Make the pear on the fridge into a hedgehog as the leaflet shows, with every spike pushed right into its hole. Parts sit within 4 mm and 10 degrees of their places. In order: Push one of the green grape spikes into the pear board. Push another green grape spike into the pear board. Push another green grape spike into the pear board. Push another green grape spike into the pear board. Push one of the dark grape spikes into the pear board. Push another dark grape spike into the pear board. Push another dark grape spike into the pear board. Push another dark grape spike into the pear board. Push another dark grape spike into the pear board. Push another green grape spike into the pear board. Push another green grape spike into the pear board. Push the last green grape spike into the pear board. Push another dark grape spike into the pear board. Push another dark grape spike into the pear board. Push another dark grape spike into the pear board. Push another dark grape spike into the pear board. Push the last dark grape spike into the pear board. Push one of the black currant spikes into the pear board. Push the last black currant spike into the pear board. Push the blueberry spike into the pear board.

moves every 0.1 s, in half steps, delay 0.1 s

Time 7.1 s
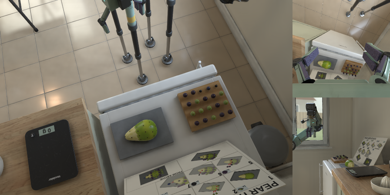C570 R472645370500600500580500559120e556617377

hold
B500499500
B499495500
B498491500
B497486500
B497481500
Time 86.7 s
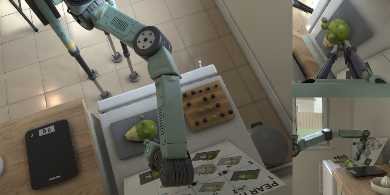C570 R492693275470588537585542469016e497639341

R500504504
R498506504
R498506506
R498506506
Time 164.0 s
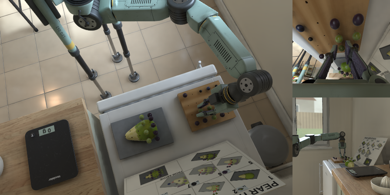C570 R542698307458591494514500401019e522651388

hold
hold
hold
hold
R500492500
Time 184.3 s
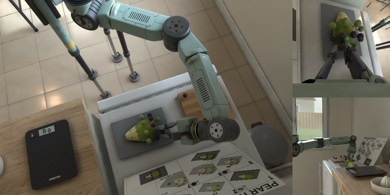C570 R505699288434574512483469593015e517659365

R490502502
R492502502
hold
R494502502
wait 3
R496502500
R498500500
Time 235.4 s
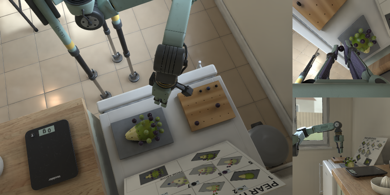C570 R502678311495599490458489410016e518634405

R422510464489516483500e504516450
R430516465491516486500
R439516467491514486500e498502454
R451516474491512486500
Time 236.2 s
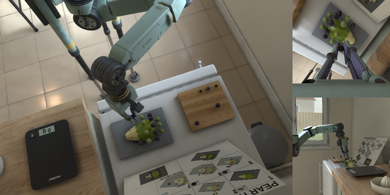C570 R476684298514596475438489422016e517633389

R504514492
R504508498
hold
hold
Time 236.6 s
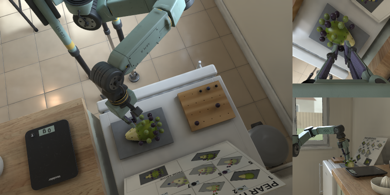C570 R476688296516595474436490424016e517634387

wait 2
R500500498
R500500498498502502500
R500500498
R502500498498502504500
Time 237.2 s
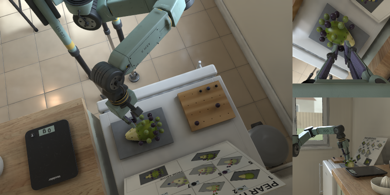C570 R476688296515595474436489424016e517634387

R502500498500502504500
R502500500500502504500
R500502500498502504500
hold
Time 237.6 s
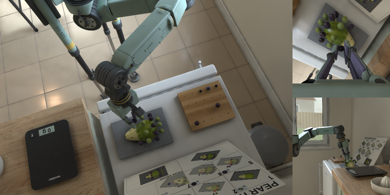C570 R477688296512595473435487425016e518636388

R498502498
hold
R500500500
hold
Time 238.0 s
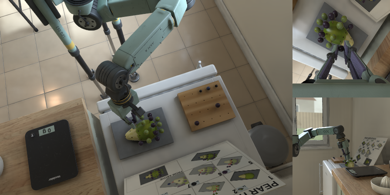C570 R476688296511595472435486425016e518637389

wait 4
R502502498
R502504498502500500500
R502506498
R502506496
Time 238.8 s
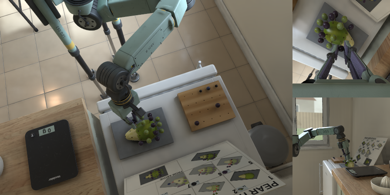C570 R477689296511596473435486425016e518637388

R502506496
R502506496
R502506494
R502508494
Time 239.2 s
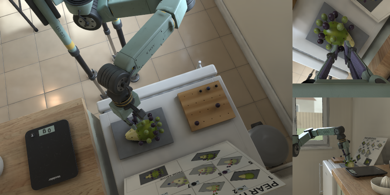C570 R477690295511596473435487425016e518637388

R502506496
R504506496
R504508494
R504508494
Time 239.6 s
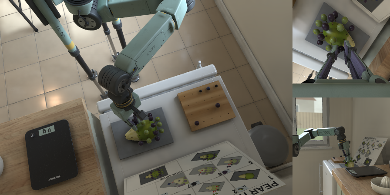C570 R478691294511596473435487425016e518638387

R504506494500500500500
R502506496
hold
hold
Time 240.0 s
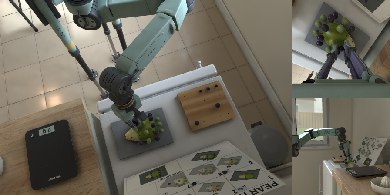C570 R478692294511596473435487425016e519638387

hold
hold
hold
R502502498
R500500500
hold
R500498502
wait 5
R500498500500500500515
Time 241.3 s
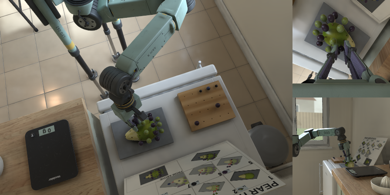C570 R478692294511596473435486425016e519638387

R500498500500500500509
hold
hold
R500500502
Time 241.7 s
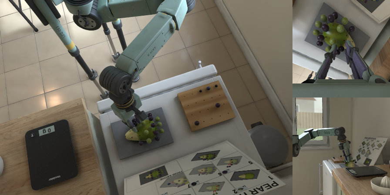C570 R478691294511596473435486425025e519638387

R498496502
R498492502
R498488502
R500484504
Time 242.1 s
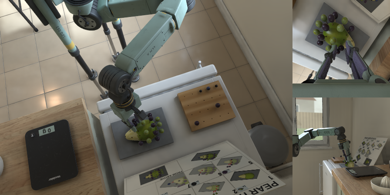C570 R478690294511596473435486425025e519638388

R498482506
R498486506
R498490504
R500494502
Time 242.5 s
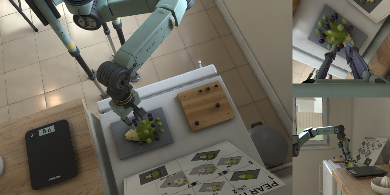C570 R477687295511596473435486425025e518636389

hold
hold
hold
R502492502502500500500
R504484504504498500500
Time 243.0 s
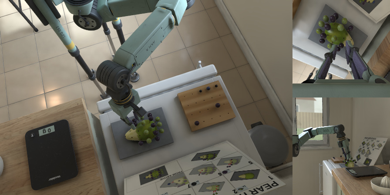C570 R478686296511596473435487425025e518636389

R518480509506498500500
R533480514508498502500
R555482515510496502500
R569486515512496501500
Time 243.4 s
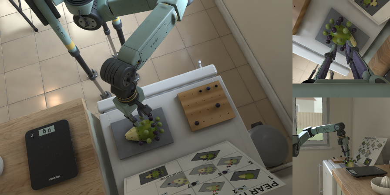C570 R483682298510597478436490424025e518634390

R581490518512496501500
R585492520512494501500
R587496520510494500500
R587502518510496498500e505512512
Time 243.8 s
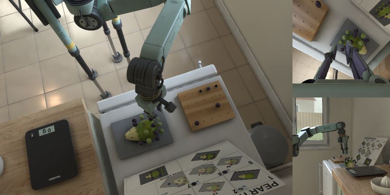C570 R500680302510599487439496421025e518635395

R589504516510496498500
R587504514510496500500
R586508512510496500500
R586512510510496498500
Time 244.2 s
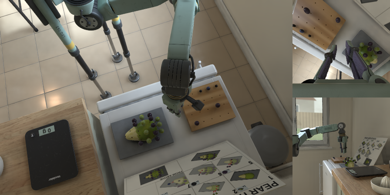C570 R520680305509599495442501419025e519637397

R586514512510496498500
R585514516510496498500
R583516516512496499500
R583520514512496499500
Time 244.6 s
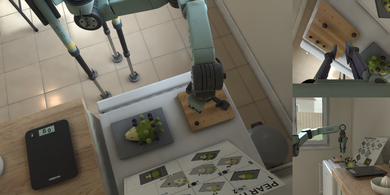C570 R538683309509600503444508418025e520638395

R575522514510496498500
R566524511510496498500
R552528510510496496500
R534530506508496496500
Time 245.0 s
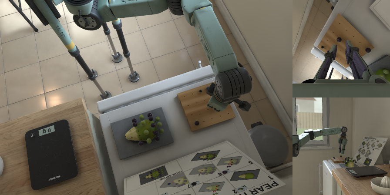C570 R554688312509599512447514417025e520640390

R516532503504498498500
R506532500
R500526500
R498518500
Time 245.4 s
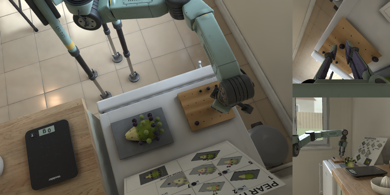C570 R557695312509598515448517417025e520643387

hold
R500502500
hold
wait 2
R500500500500500500487
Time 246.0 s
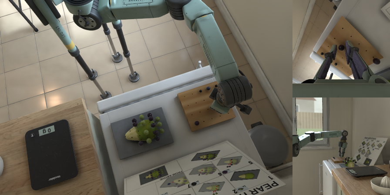C570 R557697312510598514448517417025e521644388

hold
hold
hold
hold
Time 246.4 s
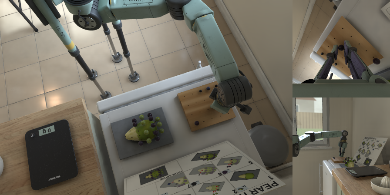C570 R557697312510598514448517417017e521644388

hold
R500500500500500500495
hold
hold
hold
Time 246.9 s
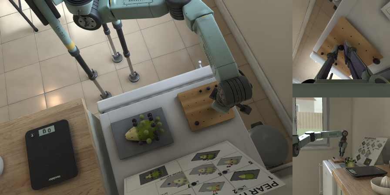C570 R557697312510598514448517417016e521645388

hold
R500492500
R500482500
R500466500
R498454500502504500500
R486448493506516500500
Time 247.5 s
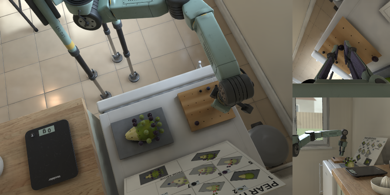C570 R557693312510598515448517417016e520643388

R473448485512526501500
R457454474514530503500
R445462467512532503500
R436470465512532503500
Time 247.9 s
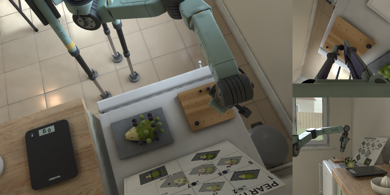C570 R552682309511597519434522428016e517637382

R430474463514532505500
R426480458514532505500
R426484458514530505500
R426488462514528505500
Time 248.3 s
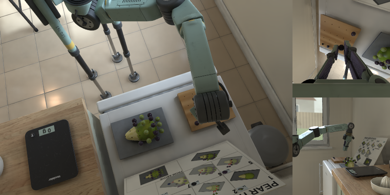C570 R537676301515596525419526448016e513633373

R424490460514530507500
R424494458514530507500e466482448
R424496458514528507500e458474448
R420498456512528507500e452474446
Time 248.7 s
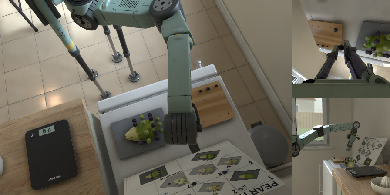C570 R521674292517593532408527470016e507631362

R420500454512528507500e451480444
R422506456514530509500e451484444
R426510460516530509500e449488446
R430514465516528509500e448494450
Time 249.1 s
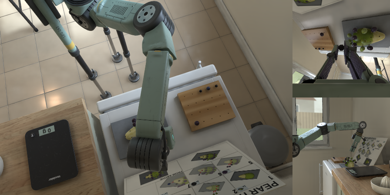C570 R503674283520591537403524494016e497626350

R429516467514530511500e448496452
R437518473514528511500e452498460
R445520481514526509500e458502464
R456526490514526509500
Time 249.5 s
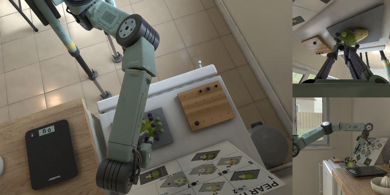C570 R488678276522588543403516518016e486625339

R468530498514524509500e487510481
R482530507510516508500
R493526512506508504500
R499520512502504502500
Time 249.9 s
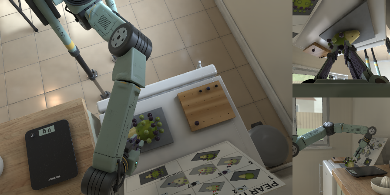C570 R481684275525585547407508535016e482627335

R500516508
R500508504
hold
hold
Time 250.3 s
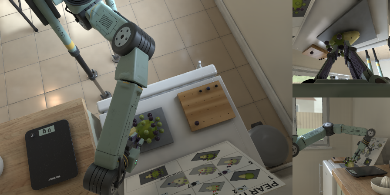C570 R481687277525584548407506537016e484628336

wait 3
R500502500
R502504500498500502500
hold
R502502502498500502500
